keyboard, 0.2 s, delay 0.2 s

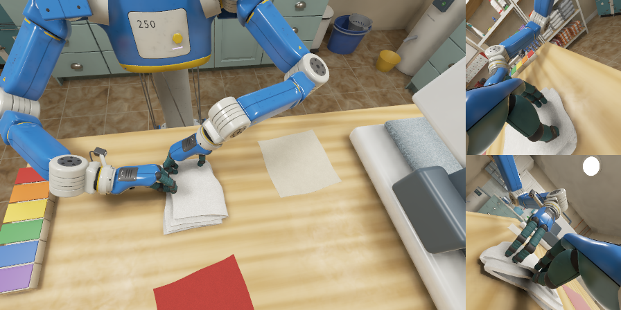R -121 585 253, 57 82 3, 82 -57 4, 3, tips 13 30 125, 20 48 125, 4 48 126. L -86 599 324, 0 100 -1, 97 0 24, 54, tips 15 -13 124, 21 -80 125, 4 -84 126. Base. Camera 1532, 6 85 52, 100 -7 0

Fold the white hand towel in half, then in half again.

R> s1 x3 index 0 -1 0 L> x1 middle 1 2 0
